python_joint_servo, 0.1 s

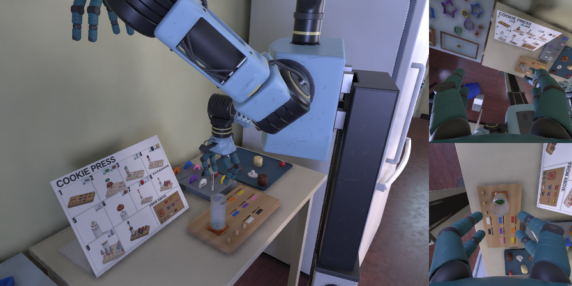R joints 26 25 -65 132 38 -115 102, 261 -49 235, 0 0 -100, 94 -35 0, 56, tips 19 -36 131, 19 36 131, -19 36 131, -19 -36 131. L joints 136 35 -100 75 -56 115 -45, 449 195 669, 0 0 -100, 0 -100 0, 112, tips 19 66 131, 19 -66 131, -19 -66 131, -19 66 131. Torso joints 887. Base. Camera -3 808 745, 29 -86 -41, -94 -33 2
right.servo_j([0.460, 0.437, -1.138, 2.298, 0.662, -2.006, 1.772])
right.gripper.move(0.056)
right.move_thumb(0.019, -0.036, 0.131)
right.move_index(0.019, 0.036, 0.131)
right.move_middle(-0.019, 0.036, 0.131)
right.move_ring(-0.019, -0.036, 0.131)
left.servo_j([2.376, 0.603, -1.739, 1.316, -0.981, 2.012, -0.778])
left.gripper.move(0.112)
left.move_thumb(0.019, 0.066, 0.131)
left.move_index(0.019, -0.066, 0.131)
left.move_middle(-0.019, -0.066, 0.131)
left.move_ring(-0.019, 0.066, 0.131)
torso.move(0.887)
base.move(0.000, 0.000, 0.000)

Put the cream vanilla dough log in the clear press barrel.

right.servo_j([0.451, 0.451, -1.140, 2.321, 0.657, -2.006, 1.778])
right.move_thumb(0.019, -0.037, 0.131)
right.move_middle(-0.019, 0.036, 0.130)
left.servo_j([2.387, 0.604, -1.734, 1.336, -0.971, 2.012, -0.756])
base.move(-0.012, -0.011, 0.000)
